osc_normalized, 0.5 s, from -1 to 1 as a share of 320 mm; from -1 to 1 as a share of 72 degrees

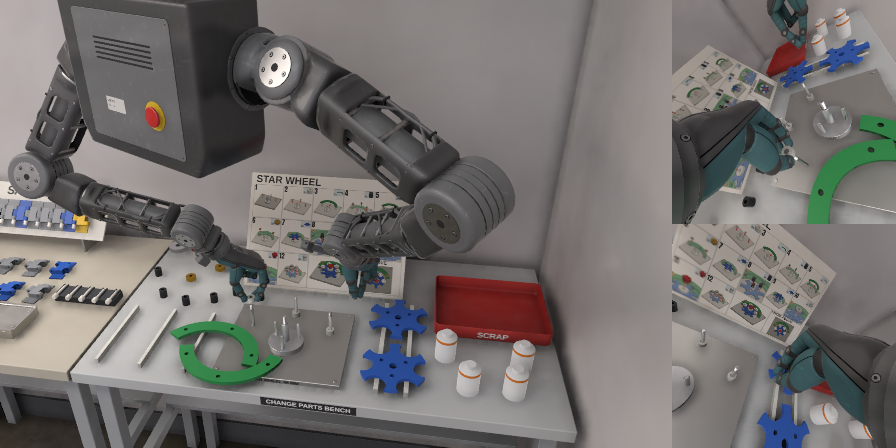R 221 -239 139, 0 0 -100, 96 27 0, 0, tips 16 43 123, 24 52 125, 6 50 125, -10 41 60. L 128 -8 86, 1 0 -100, -85 52 -1, 11, tips 15 -33 124, 24 -60 126, 7 -58 125, -10 -43 56. Base. Camera -622 -822 860, 70 53 -48, 60 -80 0

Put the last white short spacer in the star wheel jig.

[0.000, 0.000, 0.000, 0.000, 0.000, 0.000, 1.00, 0.000, 0.000, 0.000, 0.000, 0.000, 0.000, 0.000, 0.000, 0.000, 0.000, 0.000, 0.000, -0.001, 0.001, -0.022, -0.030, 0.009, 0.000, 1.00, 0.000, 0.000, 0.000, 0.000, 0.000, 0.000, 0.000, 0.000, 0.000, 0.000, 0.000, 0.000, 0.000, 0.000, 0.000]
